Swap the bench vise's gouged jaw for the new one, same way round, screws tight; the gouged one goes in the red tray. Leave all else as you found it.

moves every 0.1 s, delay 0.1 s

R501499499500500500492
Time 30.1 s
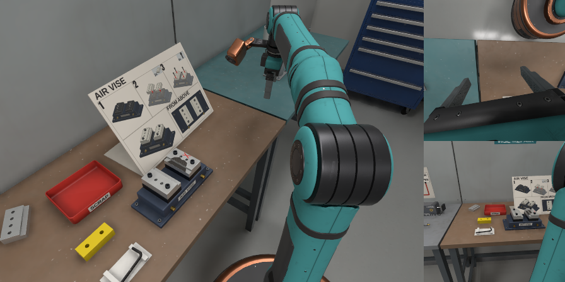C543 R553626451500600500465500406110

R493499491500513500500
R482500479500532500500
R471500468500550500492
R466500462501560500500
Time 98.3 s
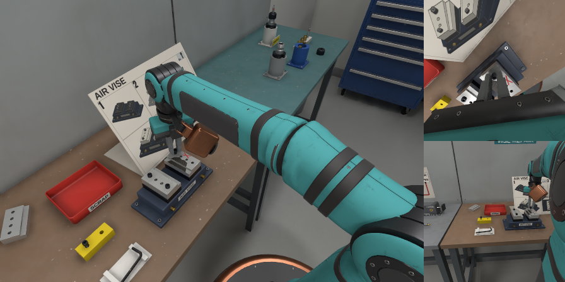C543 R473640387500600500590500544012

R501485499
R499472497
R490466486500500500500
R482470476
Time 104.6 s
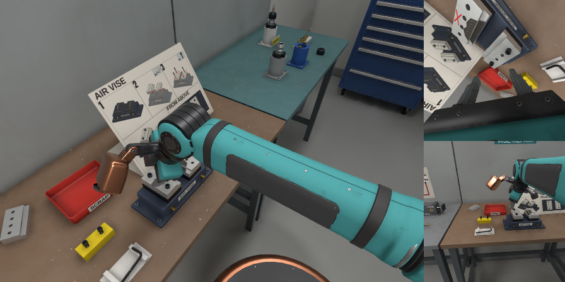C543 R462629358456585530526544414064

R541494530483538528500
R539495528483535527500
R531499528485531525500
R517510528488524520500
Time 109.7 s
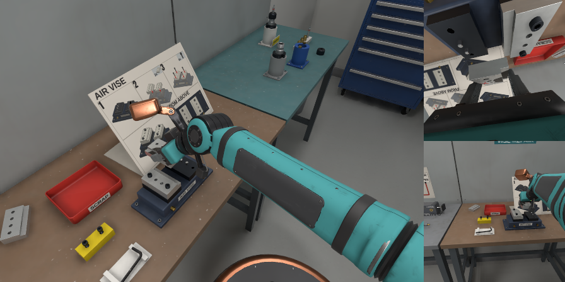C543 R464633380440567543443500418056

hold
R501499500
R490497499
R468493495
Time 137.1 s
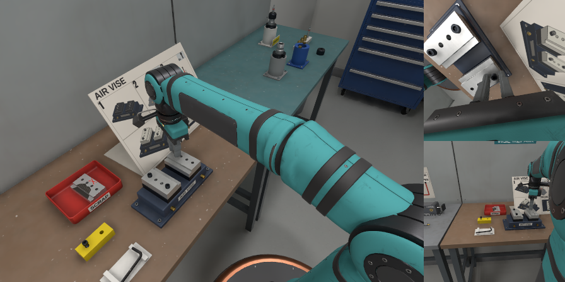C543 R473641387500600500438501578021

R500499499500430501500
R500499499500430501500
R501499499500429500500
R501499499500429500500
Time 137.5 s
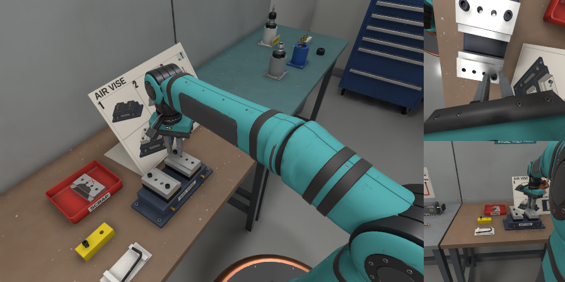C543 R473641387500600500400500509021

R501499499500429500500
R501499500500429501500
R501499500500429501500
R501498500500429501500
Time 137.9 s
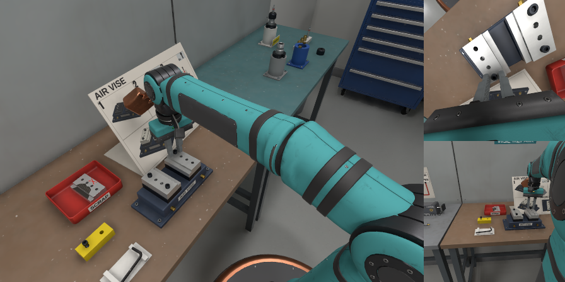C543 R473641387501600500426501433021

R501498499500430500500
R501499499499430500500
R501499499499430500500
R500499499499429500500
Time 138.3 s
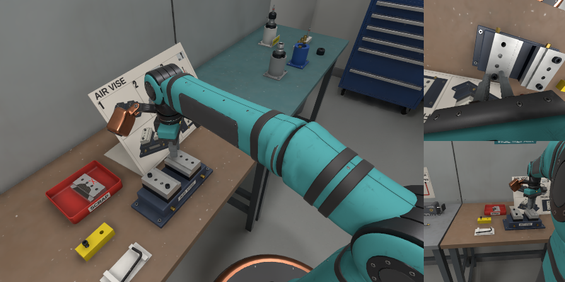C543 R473641387500600500498500400021

R500499500500429500500
R500499499500429500500
R501499500500429500500
R501499499499429500500
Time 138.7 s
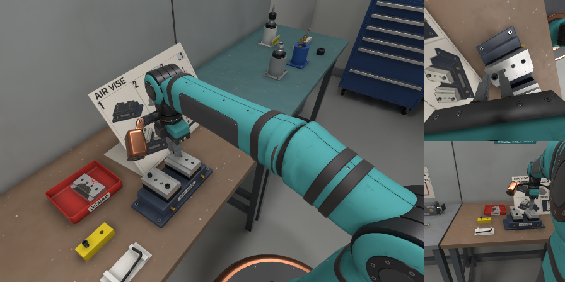C543 R473641387500600501572501430021

R501499499500430499479
R501499499500458499500
R501499499500502499500
R501499499500542500500
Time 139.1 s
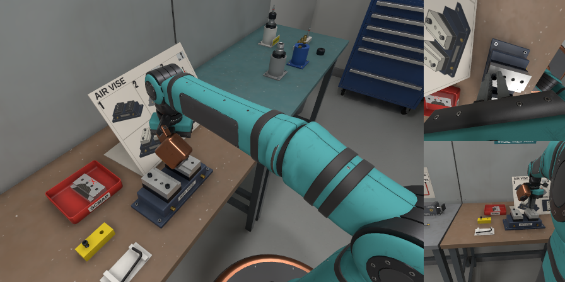C543 R473641387500600500600500490011

R501499499500563500500
R501499499500570500500
R501499499500571500500
R501499499500571501500
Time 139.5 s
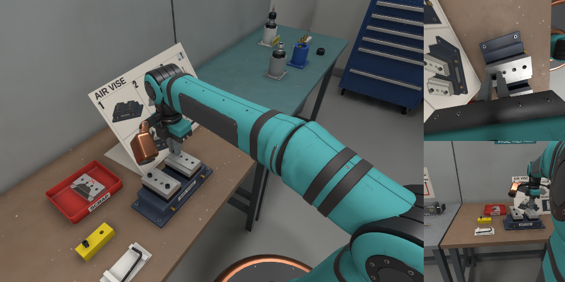C543 R473641387500600500571500430011

R501499499500571501500
R501499500500570501500
R501499500500570500500
R501499500501571500500
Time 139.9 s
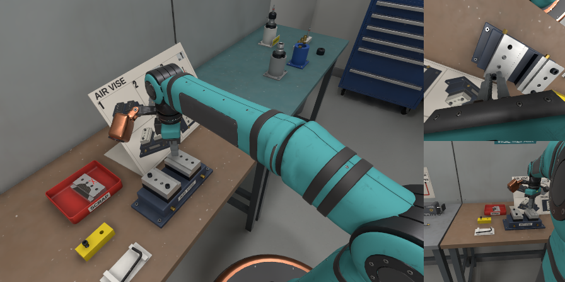C543 R473641387500600500498500400011

R501499500501571500500
R501499499501571500500
R501499499501571500500
R501499499501571500500
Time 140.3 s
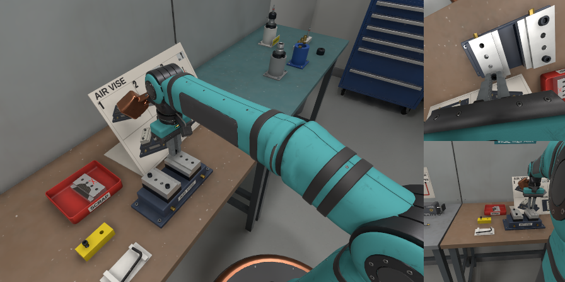C543 R473641387500600499425499433011

R501499500501571499500
R501499500500570499500
R501499500500570499500
R501499500500570500500
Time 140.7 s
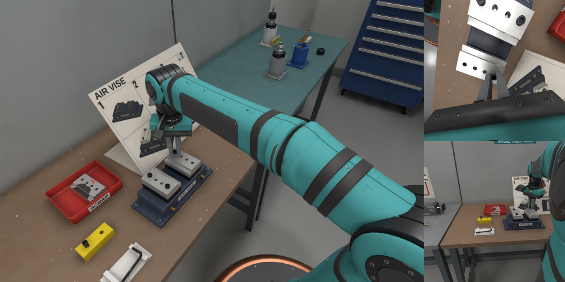C543 R473641387500600500400500509011

R501499499500571499500
R501499499500571499500
R501499499500571499500
R501499499500571499500
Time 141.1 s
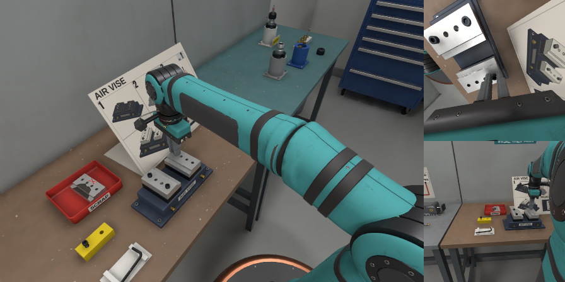C543 R473641387499600500431500572011

R501499499500571499500
R501499499500571500500
R501499499500570500500
R501499499499564500500
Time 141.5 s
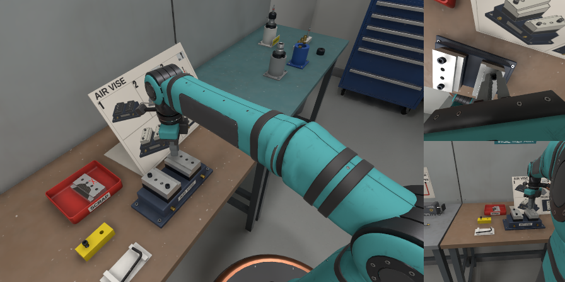C543 R473641387500600501515499599011

R501499499499543500500
R501499499499522500500
hold
hold
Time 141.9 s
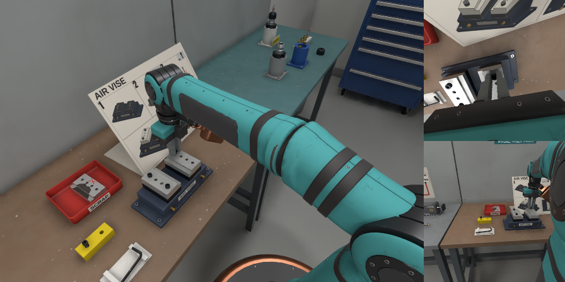C543 R473641387500600500559500581011

hold
R501499499500477500514
R501499499500455500510
R501499499500436500500
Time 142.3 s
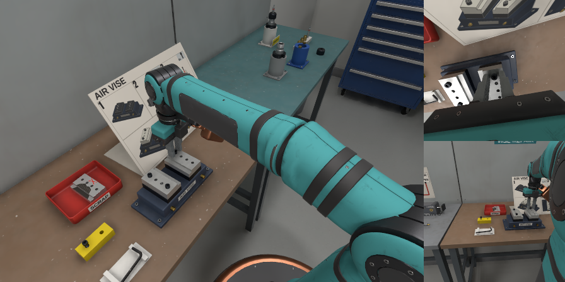C543 R473641387500600500556500583022

R500499500500431500500
R500499500500429500500
R500499499500429500500
R501499499500429500500
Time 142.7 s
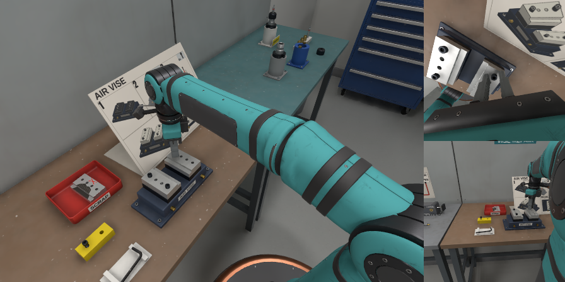C543 R473641387500600499474501597021

R501498499501429501500
R501498499501429501500
R501498499500429501500
R501499499500430500500
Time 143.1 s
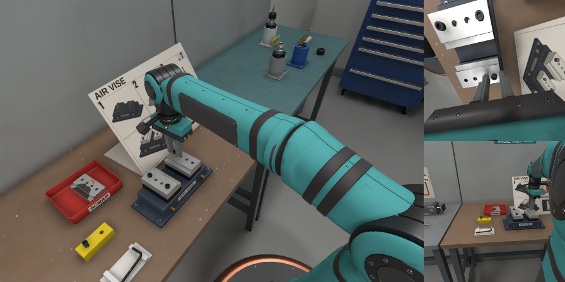C543 R473641387500600500412500547021

R501499500500430500500
R501499499500430501500
R501499499500429501500
R501499499500429501500
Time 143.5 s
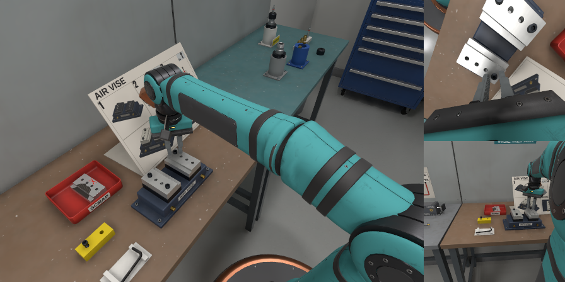C543 R473641387501600500405501468021

R501499500500429501500
R501499500500429500500
R501499499500429500500
R500499499500429500500
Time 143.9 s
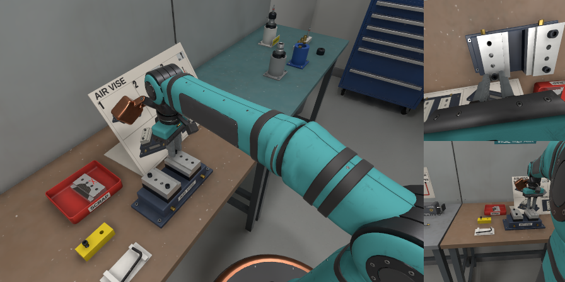C543 R473641387500600501459501409021

R500499499499430500500
R501499500499430500500
R501499500499430500500
R501499499500429500500
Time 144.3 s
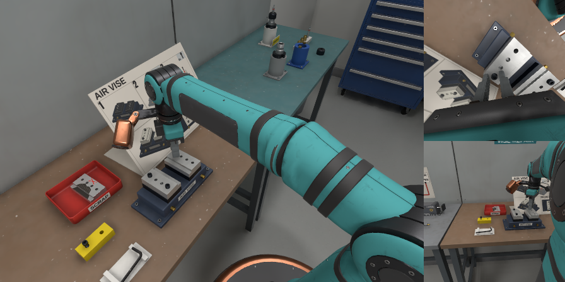C543 R473641387500600500538500407021

R501499499500429500500
R501499499500429499500
R501499499500430499479
R500499499500458499500
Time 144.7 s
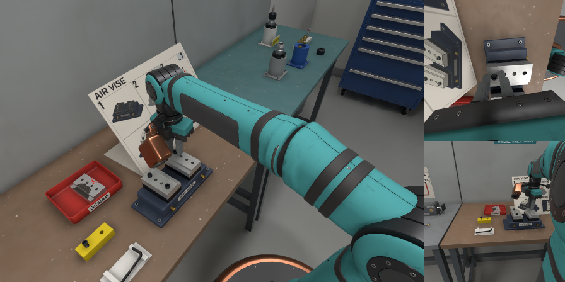C543 R473641387500600500593500464021

R501499499500502500500
R501499499500542500500
R501499499500563500500
R501499499499570500500
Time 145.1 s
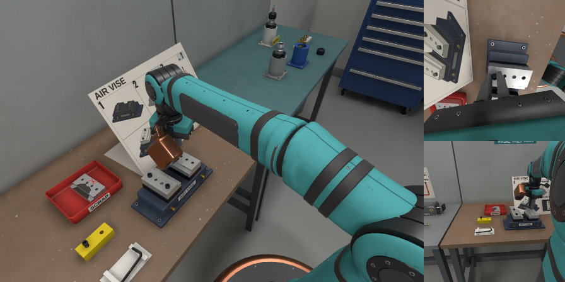C543 R473641387500600501593500463012

R501499499500570500500
R501499499500571501500
R500499499500571500500
R500499499500571501500
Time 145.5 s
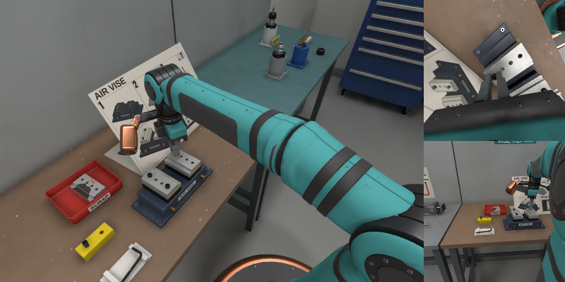C543 R473641387500600500537500407012

R500499499501570500500
R500499500501570500500
R501499500501571500500
R501499500501571501500
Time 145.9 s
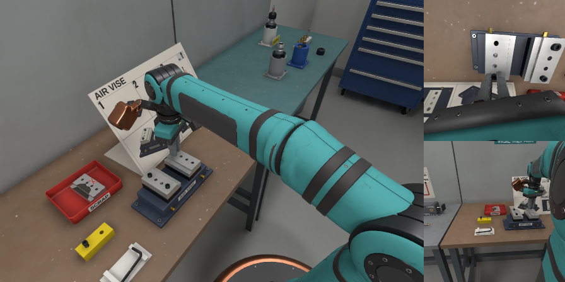C543 R473641387501600499458500409012

R501499500501571500500
R501499500501571500500
R501499500501571499500
R501499500501571499500
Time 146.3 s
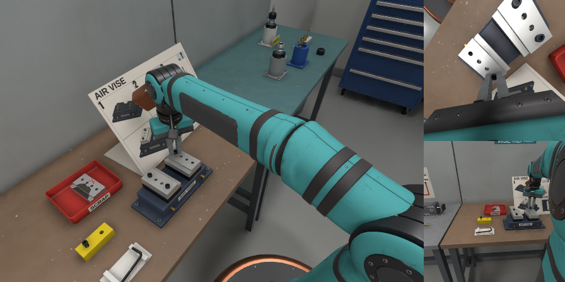C543 R473641387500600499405499469012

R501499500501570499500
R501499500501570499500
R501499500500570499500
R501499500500571499500
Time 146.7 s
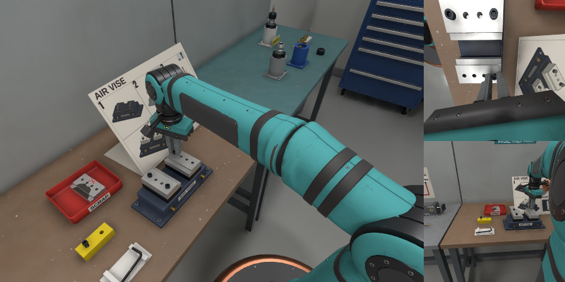C543 R473641387500600500408500538012

R501499499500571499500
R501499499500571499500
R501499499500571499500
R501499499500571500500
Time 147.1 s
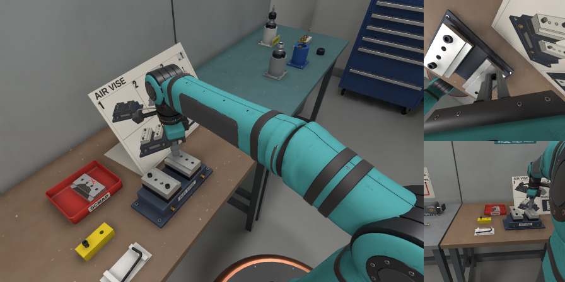C543 R473642387500600500475500597012

R501499499500571500500
R501499499500564500500
R501499499499543500500
R501499499499522500500
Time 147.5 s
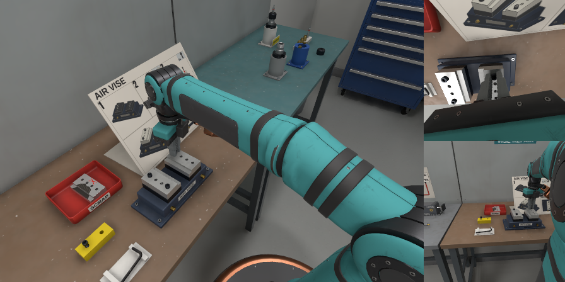C543 R473642387500600501550499586012

hold
hold
hold
R501499499500477500515
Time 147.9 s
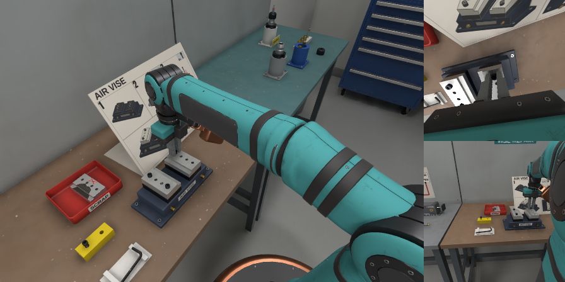C543 R473642387500600500560500580012

R501499499500454500510
R501499499500436500500
R500499500500431500500
R500499500500429500500
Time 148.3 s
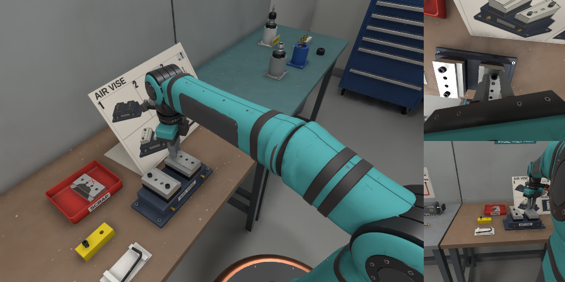C543 R473642387500600500515500599022

R501499499500429500500
R501499499500429500500
R501499499501429501500
R501499499501429501500
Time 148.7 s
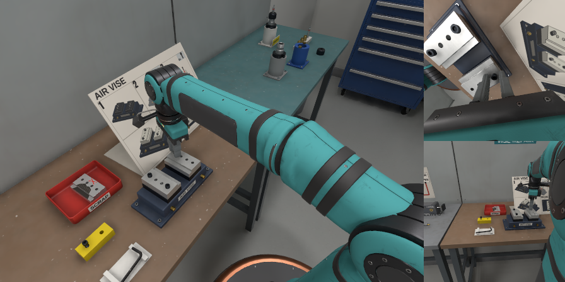C543 R473642387501600499446501584022

R501499499500429501500
R501499499500430500500
R500499500500430500500
R501499500500429501500
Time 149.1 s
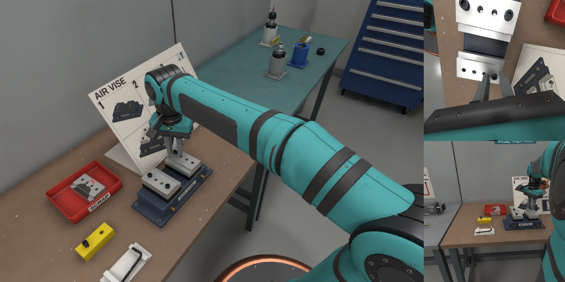C543 R473642387501600500400501508022

R501498499500429501500
R501499499500429501500
R501499499500430501500
R501499499500429500500
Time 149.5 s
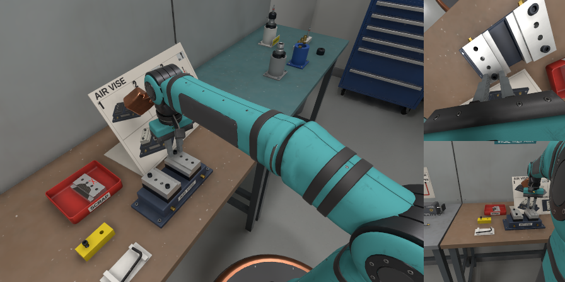C543 R473642387500600500426500433022

R501499499500429500500
R501499499500429500500
R500499500499430500500
R501499500499430500500
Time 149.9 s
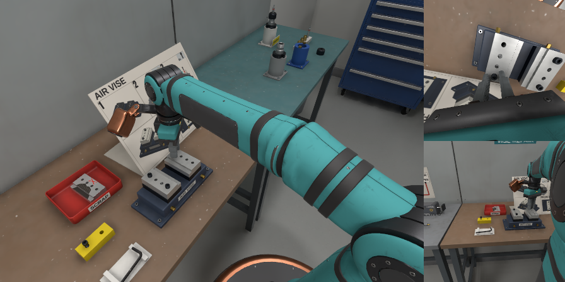C543 R473642387500600501498501400022

R500499500499429500500
R501499499500429500500
R501499499500429500500
R501499499500430500500
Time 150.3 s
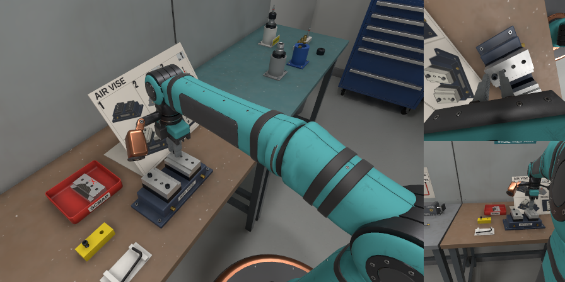C543 R473642387500600500572501430022

R501499499500430499478
R500499499500458499500
R500499499500501499500
R501499499500542500500
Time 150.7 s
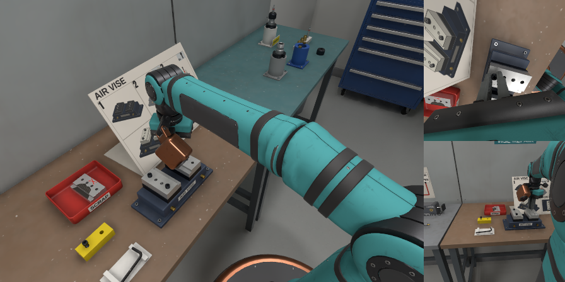C543 R473642387500600500600500490012

R501499499500563500500
R501499499500570500500
R501499499500571500500
R501499499500571501500
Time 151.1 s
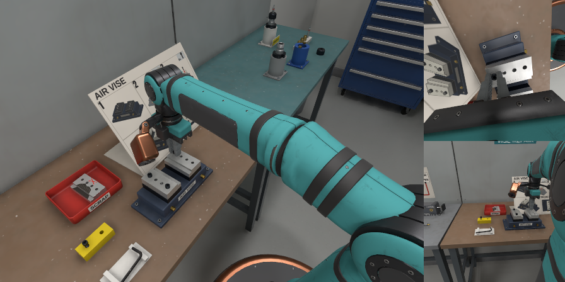C543 R473642387501600500571500430012

R501499499500571501500
R501499499500571501500
R501499499501571501500
R501499499501571500500
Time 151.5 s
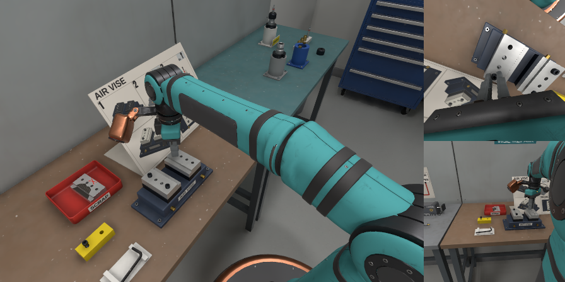C543 R473642387500600500497500400012

R501499499501570500500
R501499499500570500500
R501499500501570500500
R501499500501571500500
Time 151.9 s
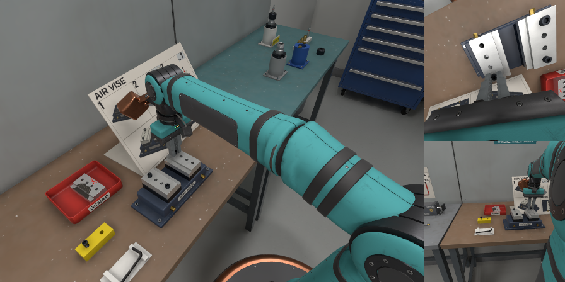C543 R473642387500600500426500433012

R501499500501571500500
R501499499500571500500
R501499499500571499500
R501499499500571499500
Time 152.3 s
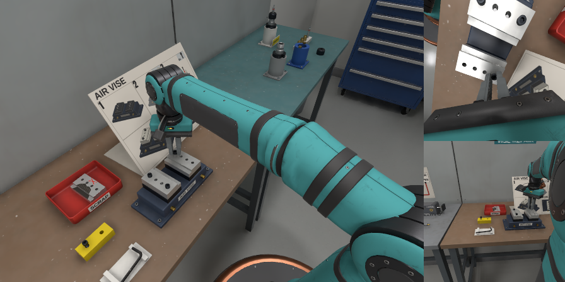C543 R473642387499600500400499509012

R501499499500571499500
R501499500500570499500
R501499500500570499500
R501499500500570499500
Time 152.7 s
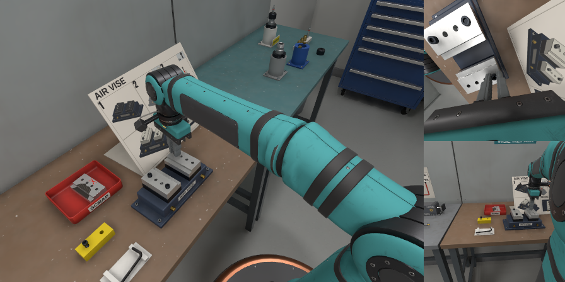C543 R473642387499600500431499572012

R501499499500571499500
R501499499500571500500
R501499499500571500500
R501499499499564500500
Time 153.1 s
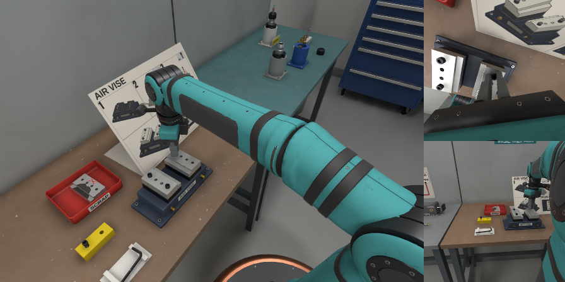C543 R473642387500600501515499599012

R501499499499544500500
hold
hold
hold
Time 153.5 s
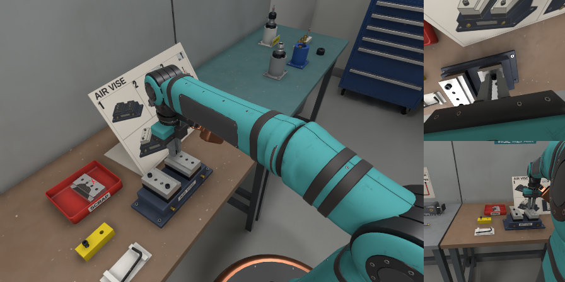C543 R473642387500600500559500580012

hold
R501499499500478500515
R501499499500455500509
R501499499500436500500
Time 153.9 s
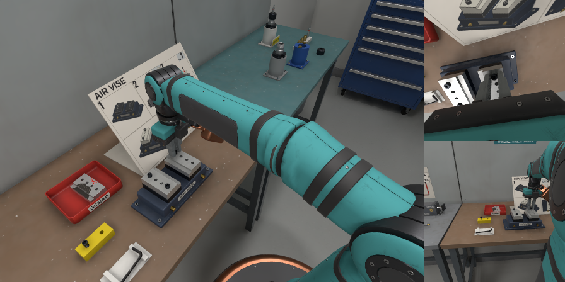C543 R473642387500600500556500583015

R500499500500430500500
R500499500500429500500
R500499500500429500500
R501499499500429500500
